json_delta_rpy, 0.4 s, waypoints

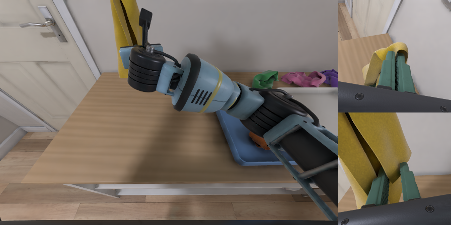R 663 97 1002, 96 23 -12, 24 -97 0, 18. L 645 111 1187, 55 65 -52, 82 -56 16, 2. Base. Head 0 49. Camera 239 0 1147, 66 0 -75, 0 -100 0

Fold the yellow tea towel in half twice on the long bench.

{"right": {"position": {"x": 0.0, "y": 0.0, "z": 1.0}, "grip": 0.08}, "left": {"position": {"x": 0.0, "y": 0.0, "z": 0.1}, "rotation": {"roll": 0.0, "pitch": -0.1, "yaw": 0.0}, "grip": 0.01}, "base": {"forward": 0.1, "left": 0.1, "turn_left": 0.0}, "head": {"pan": -0.1, "tilt": 0.0}}
